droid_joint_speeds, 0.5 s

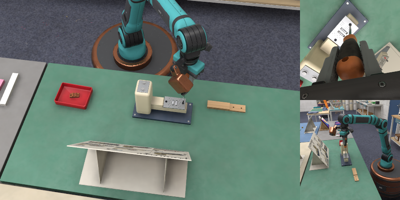R joints -29 17 62 0 101 63, 723 363 250, 0 -1 -100, 56 83 -1, 33. Camera 1518 351 1295, -54 -9 -83, -14 99 -2

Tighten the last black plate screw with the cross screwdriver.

[0.00, 0.00, 0.01, -0.01, 0.00, -1.95, 0.99]
